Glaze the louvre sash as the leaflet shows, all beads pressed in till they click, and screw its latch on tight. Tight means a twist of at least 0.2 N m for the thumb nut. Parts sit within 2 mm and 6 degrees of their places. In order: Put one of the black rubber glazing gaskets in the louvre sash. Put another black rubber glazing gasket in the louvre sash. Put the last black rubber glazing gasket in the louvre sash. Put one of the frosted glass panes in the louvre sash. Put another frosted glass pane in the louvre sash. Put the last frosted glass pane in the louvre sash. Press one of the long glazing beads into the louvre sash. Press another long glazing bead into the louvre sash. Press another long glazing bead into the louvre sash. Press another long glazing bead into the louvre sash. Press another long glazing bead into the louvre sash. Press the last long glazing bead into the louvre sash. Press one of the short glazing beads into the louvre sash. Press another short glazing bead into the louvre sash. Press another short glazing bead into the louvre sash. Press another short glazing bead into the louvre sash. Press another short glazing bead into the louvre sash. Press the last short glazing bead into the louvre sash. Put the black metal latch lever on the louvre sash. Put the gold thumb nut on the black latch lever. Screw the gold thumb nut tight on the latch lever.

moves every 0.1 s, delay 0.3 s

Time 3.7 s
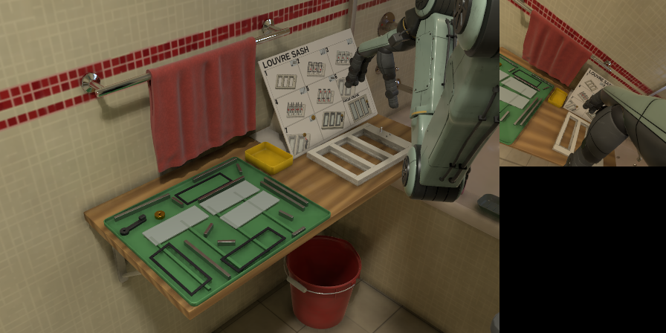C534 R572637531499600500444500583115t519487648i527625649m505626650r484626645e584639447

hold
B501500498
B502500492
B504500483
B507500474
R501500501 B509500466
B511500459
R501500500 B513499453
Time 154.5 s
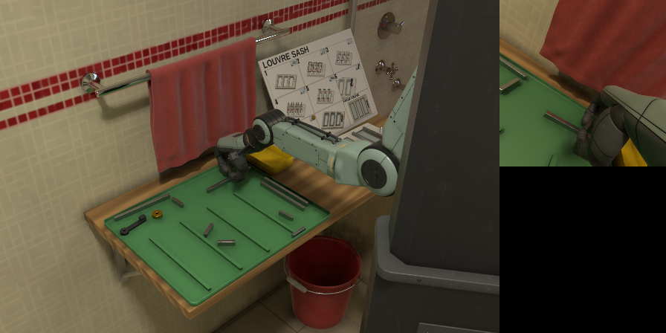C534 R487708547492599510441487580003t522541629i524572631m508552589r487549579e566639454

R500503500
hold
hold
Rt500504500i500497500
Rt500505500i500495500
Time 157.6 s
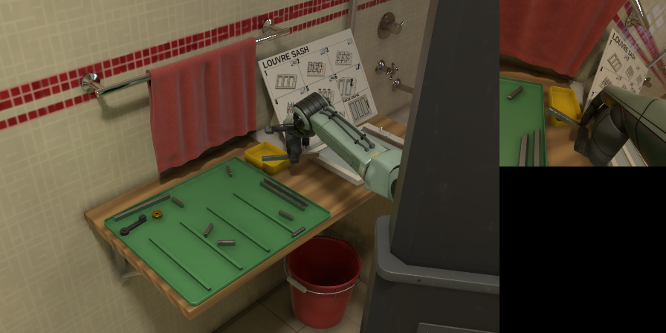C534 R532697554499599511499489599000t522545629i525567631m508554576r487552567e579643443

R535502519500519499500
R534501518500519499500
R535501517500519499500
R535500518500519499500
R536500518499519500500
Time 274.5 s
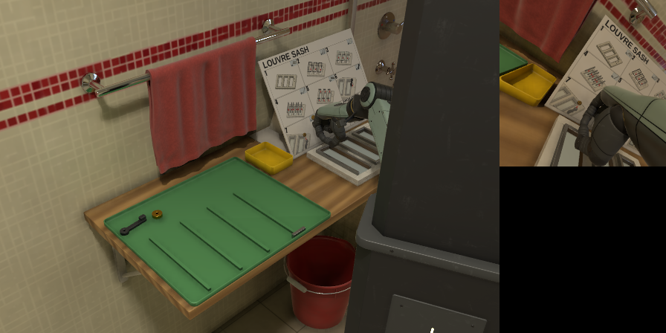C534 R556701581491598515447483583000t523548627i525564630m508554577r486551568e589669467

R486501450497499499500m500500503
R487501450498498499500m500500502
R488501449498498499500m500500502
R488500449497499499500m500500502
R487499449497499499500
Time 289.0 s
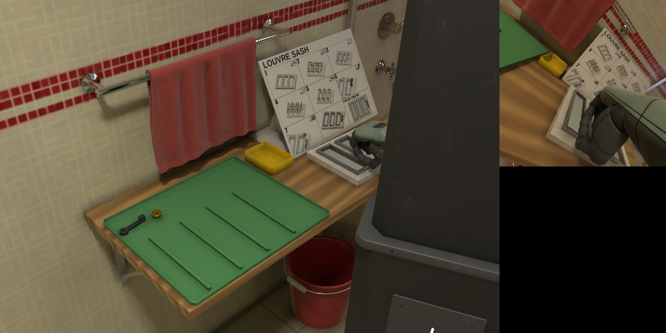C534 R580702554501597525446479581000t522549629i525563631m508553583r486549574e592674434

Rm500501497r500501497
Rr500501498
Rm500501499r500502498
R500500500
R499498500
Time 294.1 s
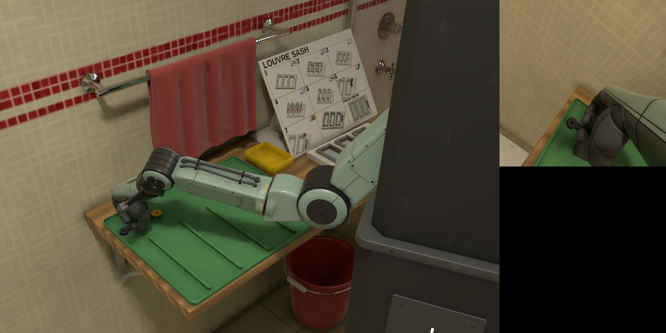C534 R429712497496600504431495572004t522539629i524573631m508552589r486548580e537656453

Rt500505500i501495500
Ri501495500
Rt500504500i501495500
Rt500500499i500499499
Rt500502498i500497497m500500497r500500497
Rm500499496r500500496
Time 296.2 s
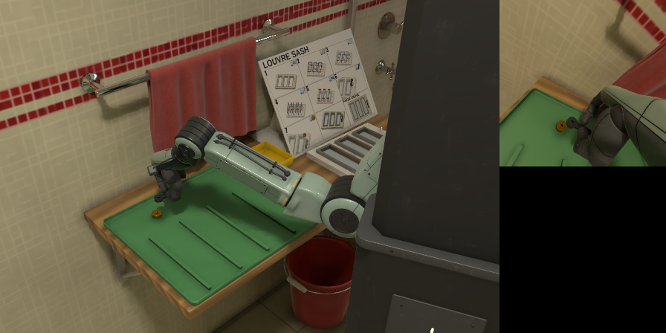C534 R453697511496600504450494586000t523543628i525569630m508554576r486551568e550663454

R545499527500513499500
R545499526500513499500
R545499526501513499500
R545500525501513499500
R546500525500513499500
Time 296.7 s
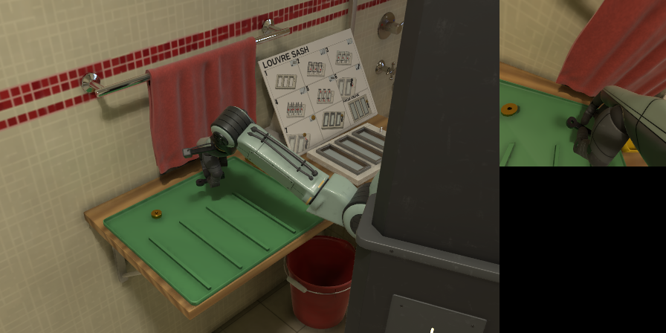C534 R478696525497600505472495596000t523543628i525569630m508554575r486551568e561667454

R546501526500513499500
R545501527500513499500
R545500526500513499500
R545498525501513499500
R546499525501513499500
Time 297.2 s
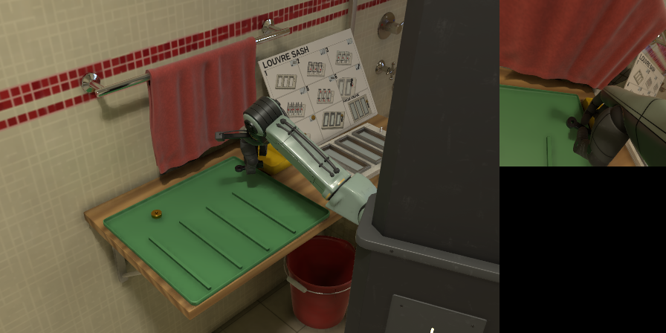C534 R500696538498600505493495600000t523543628i525569630m508554575r486551568e570670455

R546500526500512499500
R544500527500512499500
R542500527500513499500
R543499526501513499500
R544498526501513499500
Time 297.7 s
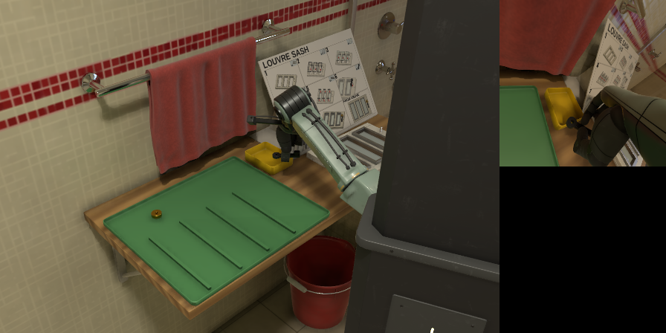C534 R528696553500600505519495598000t523543628i525569630m508554575r486551568e576670457

R545499526500513499500
R544500526500513499500
R544500526501513499500
R544499527501513499500
R544500527501513499500
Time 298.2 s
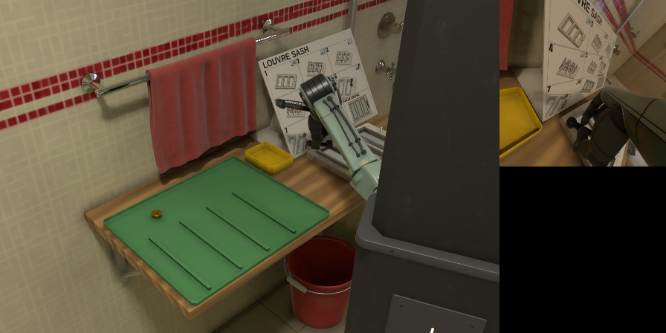C534 R552695567502600504543496590000t523543628i525569630m508554575r486551568e578669463

R544499527501512499500
R545499527500512499500
R546498527500513500500
R546498528501513500500
R545498528501513499500
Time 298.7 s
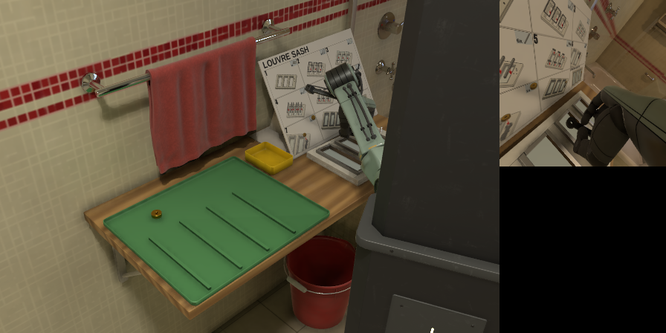C534 R577695582503600504563495578000t523543628i525569630m508554575r486551568e581666474

R542499527501512499500
R537501524501511499500
R527507517500508499500
R517512510501505499500
R507513505
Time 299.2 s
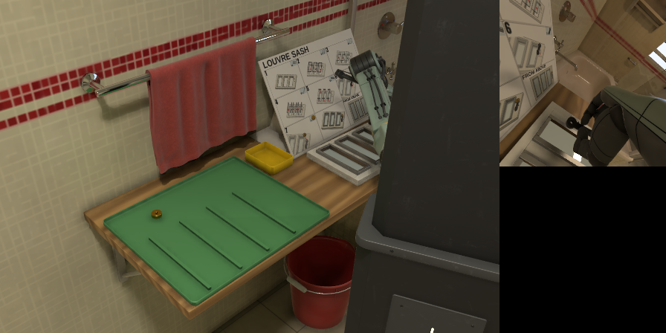C534 R601695597504600503580495560000t523543628i525569630m508554575r486551568e586659489

R501511501
R499506500500500500500
R499502500
hold
hold
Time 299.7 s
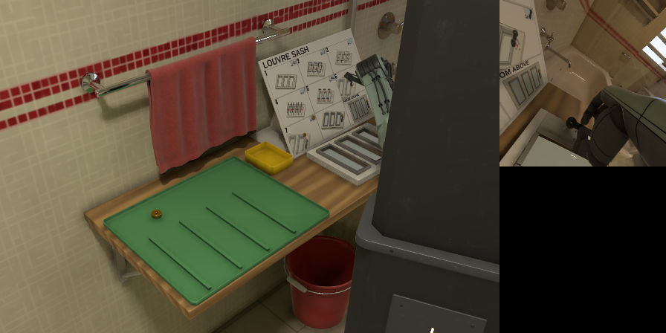C534 R608701600505600503583494555000t523543628i525569630m508554575r486551568e588656494

R498501498503499503500
R496503498505498505500
R498503498503498504500
R501502499
R502502500
R501502501
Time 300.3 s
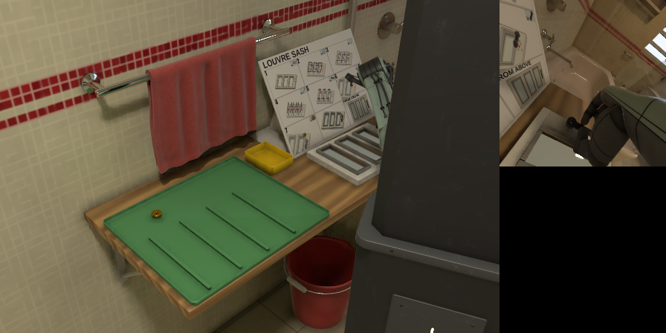C534 R607701600501600507583496556000t523543628i525569630m508554575r486551568e589658491

R501502500
R501502500
R501502500
R501501500
R500501500
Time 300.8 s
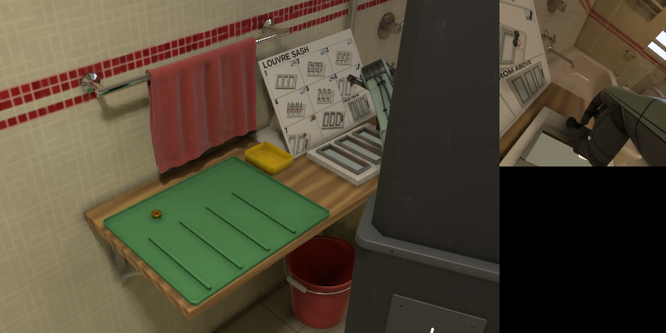C534 R607703600499600507582497557000t523543628i525569630m508554575r486551568e589658491

R499502500
R499502500
R499502500
hold
hold
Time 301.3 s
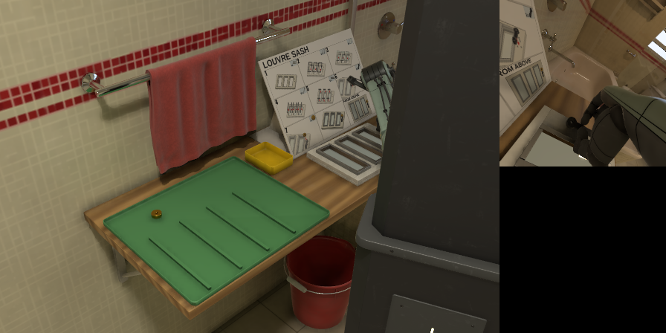C534 R607704600499600507582497557000t523543628i525569630m508554575r486551568e589658491

hold
R501502500500500502500
R501504500499499504500
R501505500
R501504501499499501500
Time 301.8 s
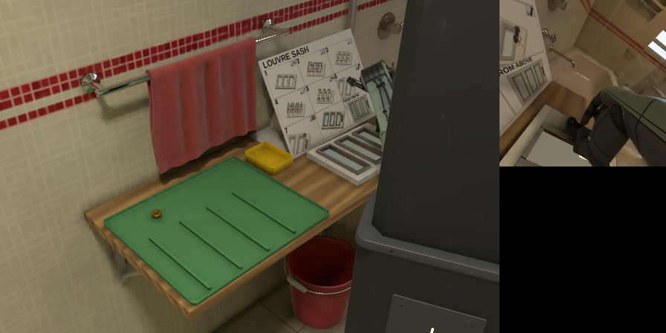C534 R607704600499600507582497557000t523543628i525569630m508554575r486551568e589658490

R500503500
R500502499
hold
hold
R500500500
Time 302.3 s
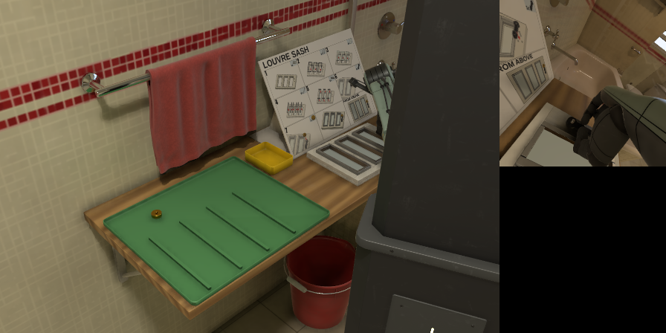C534 R607707601495600506582501558000t523543628i525569630m508554575r486551568e590658491

hold
Ri500497499r500501500
Rt500501500i500499500
Rt500499500i500501500r500499500
Rr500499500
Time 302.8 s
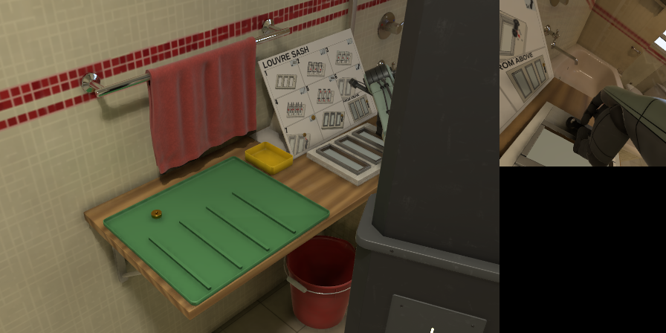C534 R607707600495600506582501558000t523543628i525569630m508554575r486551568e590658491

Rt500498500i500501500
Rt500497500i500504500m500499506r500499505
Ri499504500m500499507r500499506
Rm500500507r500499507
Rm500499505
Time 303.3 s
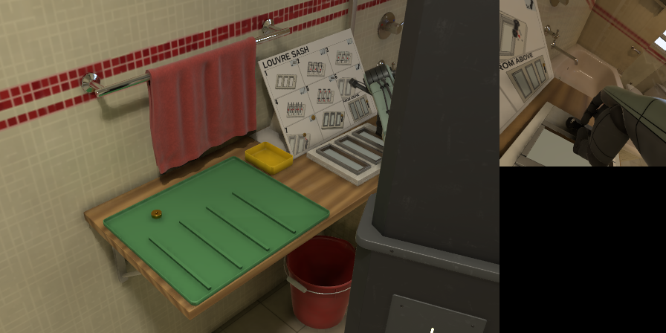C534 R607707600495600506582501558002t523542628i525570631m508554575r486550568e590658491

R500496500
R500492500
R500488500m500500502r500500502
R500486500m499500503
R500486500r500499503
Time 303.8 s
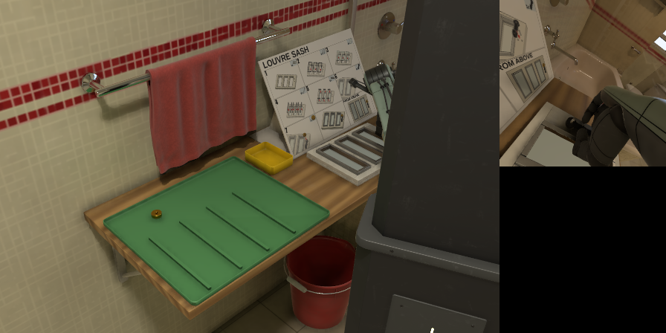C534 R607706600495600506582501558005t522539628i524574631m508552585r486549576e590658491

R500490500m500500502
R500495499r500500501
hold
R500500500m500500501
hold
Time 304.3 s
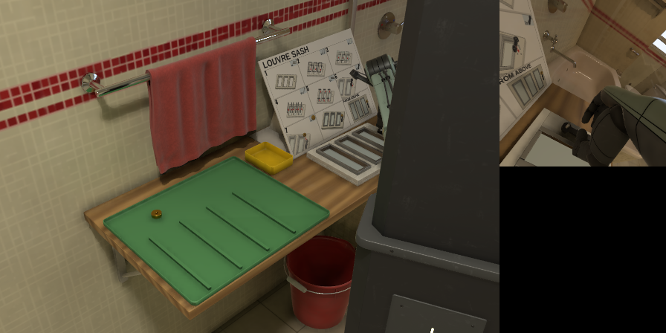C534 R607700600495600506582500558005t522539628i524574631m508552588r486548579e590658492

R500498500t500498500i500502500
R496488498500499500500t500494501i500505500
R490480496500498500500t500492502i499507500
R476485487500495500500t500495500
R463496477500491499500
R456501473500489499500
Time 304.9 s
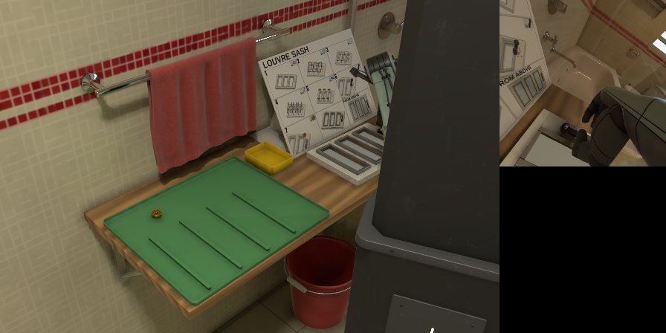C534 R607697600495600506581501558008t522537629i524576631m508552590r486548579e590658492

R454501473500489499500
R454502474500489499500
R455504474500489499500
R455504473500489499500
R454504473499489500500
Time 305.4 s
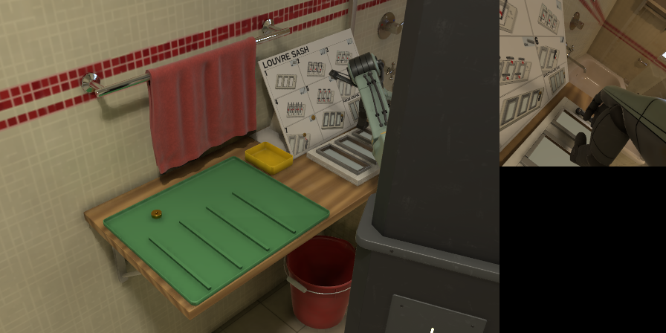C534 R587693589496600506571499570016t522532629i523581631m508552590r486549579e585663481

R455502472499489500500
R456501471500489500500
R455501472500489500500
R454501473500489500500
R453502473500489499500
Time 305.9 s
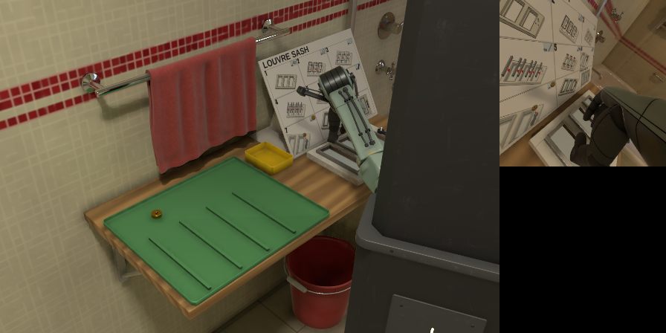C534 R563695574497600506555497583016t522532629i523581631m508552590r486549579e580668468

R454503472500489499500
R455502472500489500500
R455500473500489500500
R455500474500489500500
R454501474500489500500
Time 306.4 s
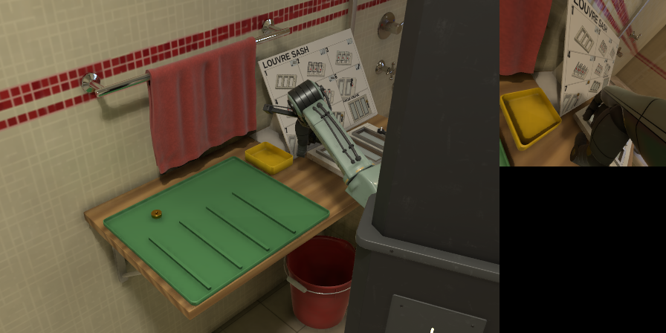C534 R538696559498600507537494593016t522532629i523581631m508552590r486549579e577670459

R453501475500489500500
R453500476500489500500
R454499476500489500500
R455500475500489500500
R455500475500489500500
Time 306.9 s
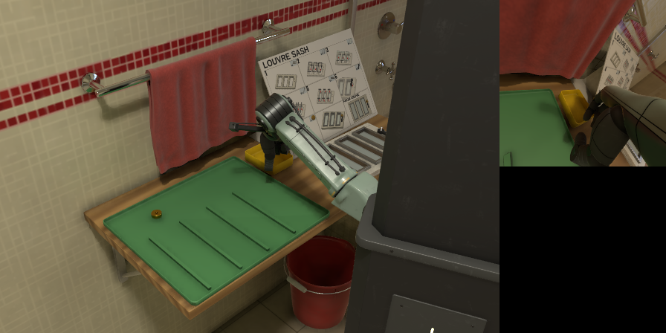C534 R512696544499600507517493598016t522532629i523581631m508552590r486549579e572670455

R454500476500489500500
R454500476500489501500
R454500476501489501500
R454501476501489500500
R454501475501489500500
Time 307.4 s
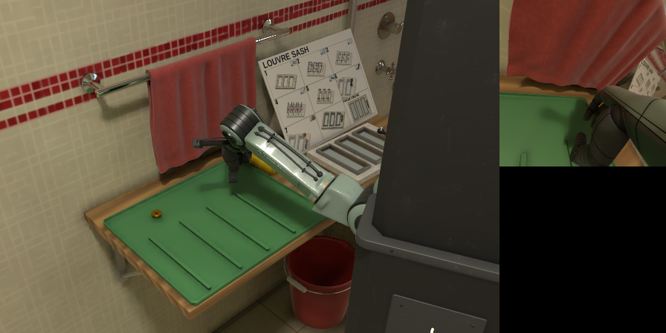C534 R487696531499600508496492600016t522532629i523581631m508552590r486549579e563668454

R454502474501489500500
R455503474500489501500
R457503476500490501500
R462504480501491501500
R475511486501494501500
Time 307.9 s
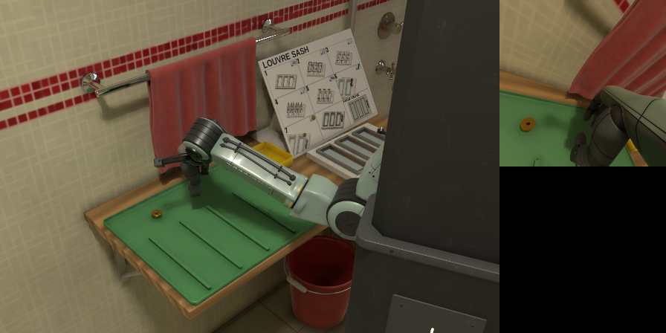C534 R461697518498599510476490597016t522532629i523581631m508552590r486549579e551664453

R488519493500497501500
R496518497
R500512500
R501506500
hold
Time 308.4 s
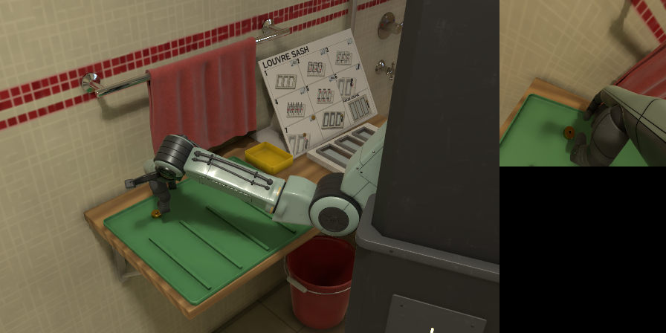C534 R444702508496599510463489592016t522532629i523581631m508552590r486549579e543660452

hold
hold
R498506500500499499500
R495512499
R496512499
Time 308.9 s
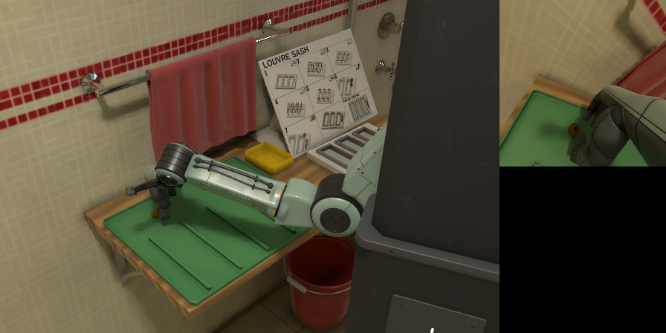C534 R444706508496599510463489592016t522532629i523581631m508552590r486549579e544660451

R499509499
R500505499
hold
R500500500
hold
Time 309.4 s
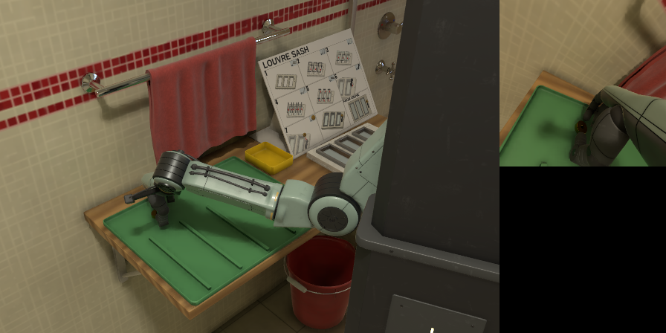C534 R443711508497599510462489592016t522532629i523581631m508552590r486549579e543660452

Rt500502500i500498500
Rt500505500i501495500
Ri501495500
Ri501495500
Rt500498500i500499499
Rt500500499i500497498m500500498r500500498
Rt500501498m500499496r500500496
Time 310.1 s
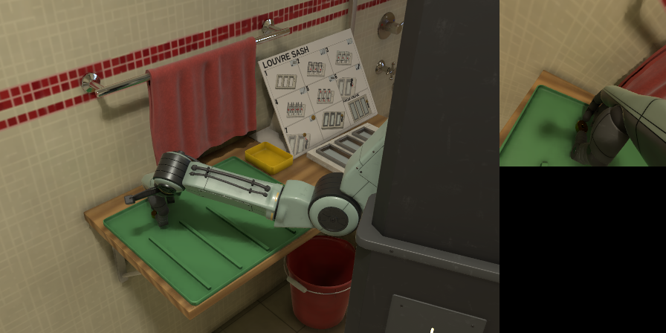C534 R443711508496599510462489592010t522536629i524578631m508552590r486549579e543660451

R501498500t500503499i500497499
R501495500t500503499m500500496r500500497
R500492500i500497499m500500496r500500497
R500488500t501504499i501496499m500500496r500500497
R501479501m500500496r500501497
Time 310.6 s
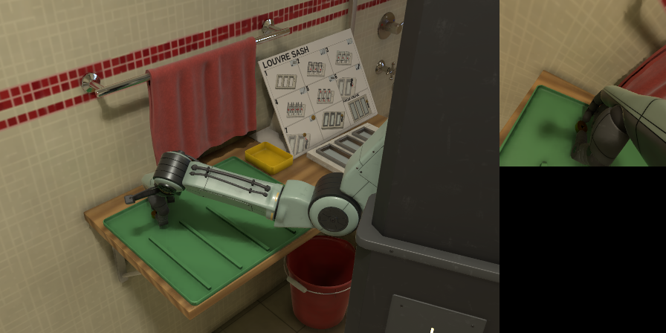C534 R443711508496599510462489592009t522535628i524575630m508551586r486549576e543660451

R505471503m500500496r500501497
R520475510t500504499i500495499r500501497
R536484517i500495498m500501497r500501497
R544493522499499500500
R546498525
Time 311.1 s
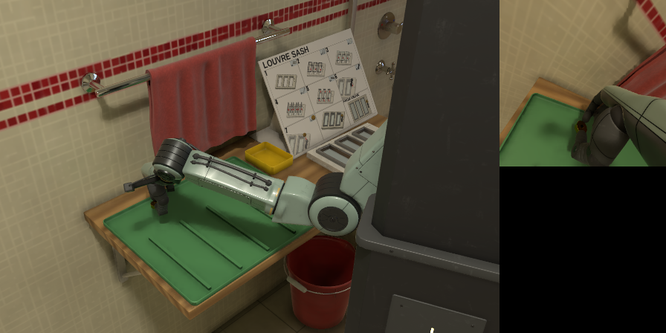C534 R444701508496599510462489592009t523536628i524575631m508552580r486549571e543660452

R547500526t501505498m500502499r500501499
R546499526
R546499525
R546499525
R546499526500499500500
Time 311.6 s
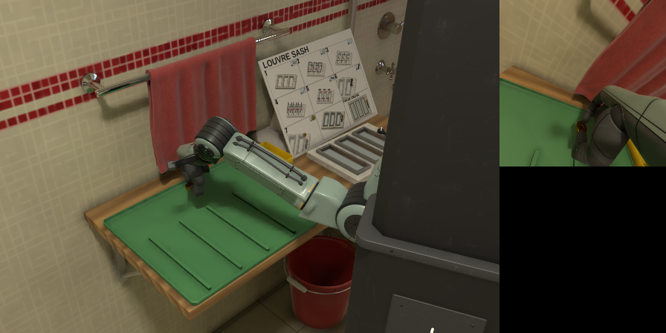C534 R467697520496599509461490592009t522536629i524575631m508553576r486551568e559667453

R546500526
R547500526
R547500525501500499500
R547500524
R546499524
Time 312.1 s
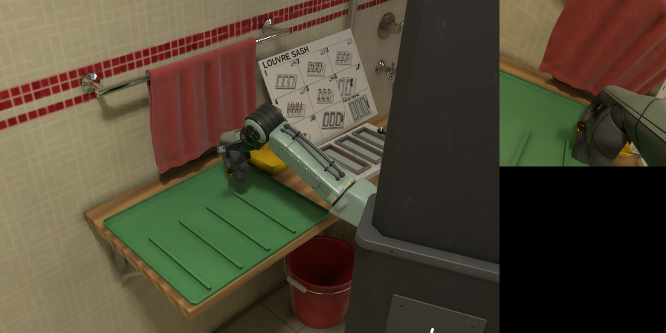C534 R492696534495599509460490591010t523536629i524575631m508554576r486551568e574671452

R546498526
R546498528
R546499529500499500500
R545499529
R544499530
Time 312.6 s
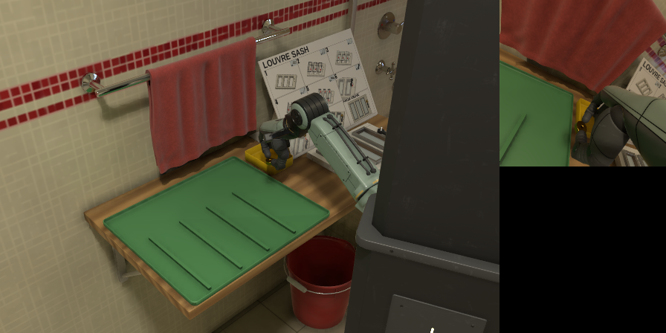C534 R518696548495599510460489591010t523536629i524575631m508554576r486551567e583672451

R543500531
R543501531501500499500
R544500530
R544499530
R543498529500500499500
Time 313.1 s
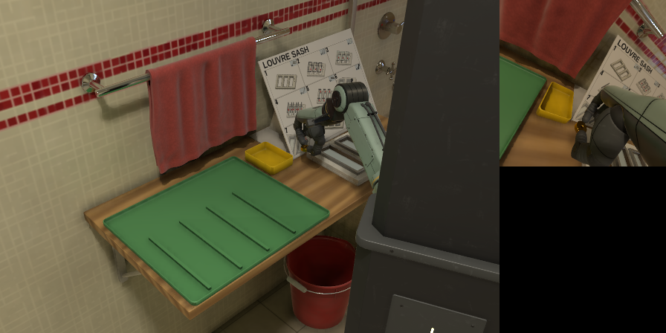C534 R543696564495599509459489590010t523536629i524575631m508554576r486551567e586671456

R543498529
R544497530500499500500
R543498532
R542500533
R542500532
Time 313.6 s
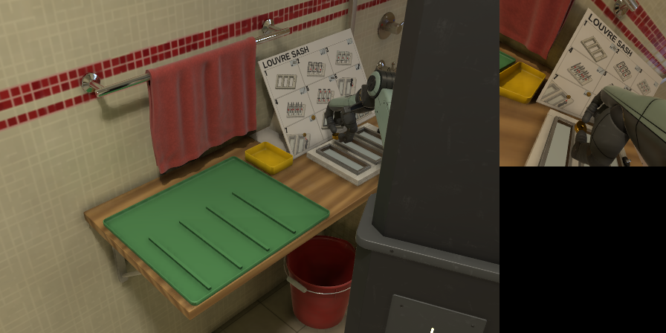C534 R567695580495599509458490590010t523536629i524575631m508554576r486551567e590669469

R541498531501500499500
R540497530
R538499526
R529506519
R518513511
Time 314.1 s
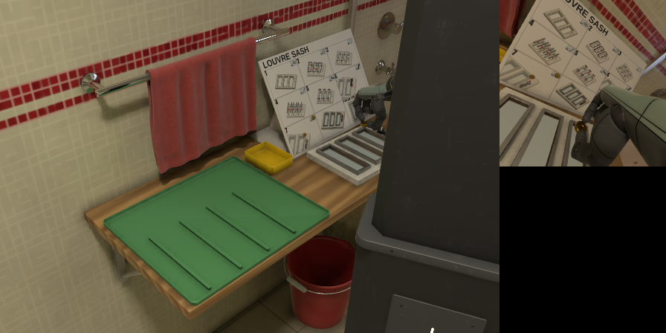C534 R591695598495599509457490589010t523536629i524575631m508554576r486551567e599661485

R508513504
R502510500
R500506500
hold
hold
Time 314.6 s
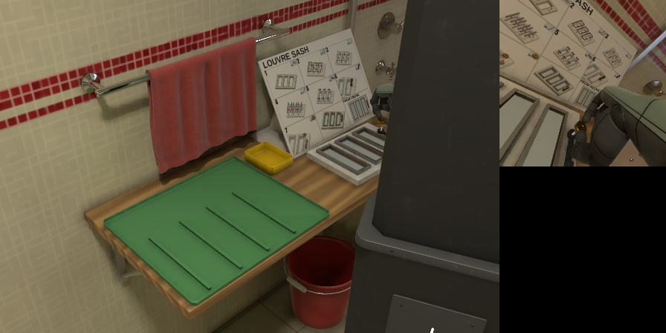C534 R604699607495599509457490589010t523536629i524575631m508554576r486551567e605655494

hold
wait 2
R499500499
hold
hold
R500499500
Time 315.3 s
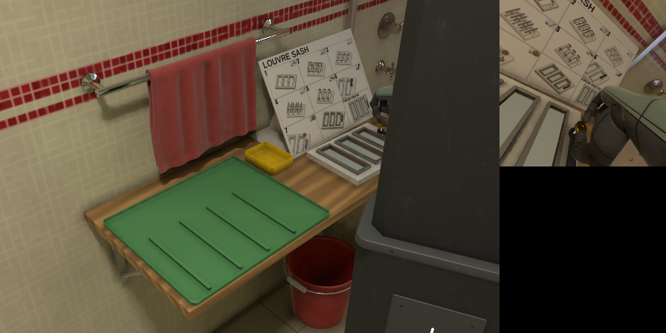C534 R604701607495599510457489589010t523536629i524575631m508554576r486551567e605656493

hold
R500499500501499500500
R500499498504500501500
R501499497507500502500
R501501498506500501500
R500502501
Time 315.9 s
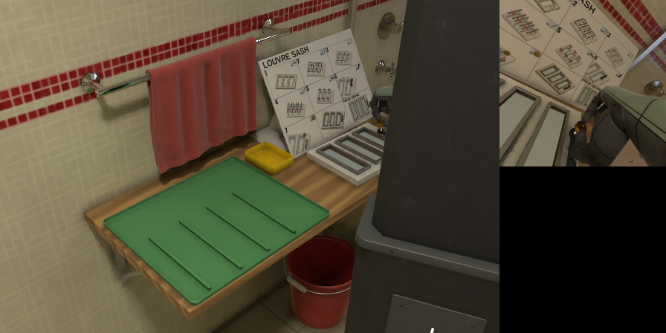C534 R604700607495599511456488589010t523536629i524575631m508554576r486551567e605656493

hold
R500502502
hold
R500501501
hold
